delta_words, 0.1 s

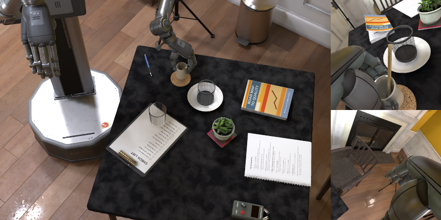R -337 1068 880, 0 100 0, 17 0 -99, 114, tips 18 -13 147, 25 124 148, 5 125 149, -15 125 145, -33 123 122. L 65 1776 1374, -4 98 -17, -98 0 21, 43, tips 18 -24 148, 25 -85 150, 5 -85 149, -15 -79 145, -32 -81 130. Camera 2614, -1 84 54, 100 1 0

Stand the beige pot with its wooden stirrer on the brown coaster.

R right 0 tipaway 0 L left 1 down 9 away 2 close 15t501485497i500510498m500507498r500499500l500500500
